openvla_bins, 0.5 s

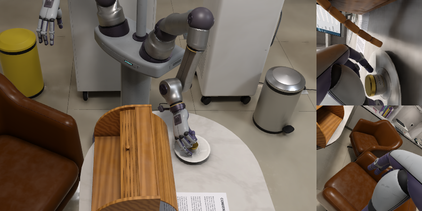R -432 -300 1636, -6 73 68, -20 66 -72, 106, tips 16 -12 136, 28 115 137, 6 116 138, -18 116 134. L 140 161 1583, 60 70 40, 22 -62 75, 34, tips 17 -12 137, 26 -90 138, 5 -36 98, -11 -31 88. Camera 1228, 6 -73 -68

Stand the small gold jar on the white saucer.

128 128 128 128 128 128 255 128 128 128 128 128 128 128 128 128 128 128 128 132 103 110 128 128 128 84 128 128 128 128 128 128 128 128 128 128 128 128
